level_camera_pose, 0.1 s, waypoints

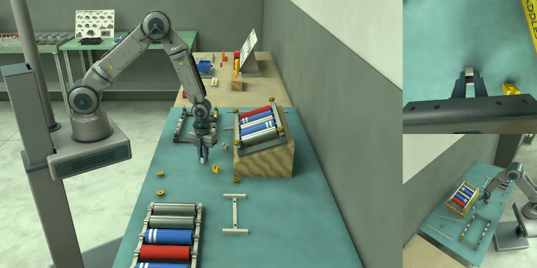R -14 767 1268, 0 100 0, 87 0 -50, 13. Base. Camera 1637, -1 46 89, 100 3 0
R496692567500600500587500450013 B500500500

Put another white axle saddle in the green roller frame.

R496687570500600500587500451007
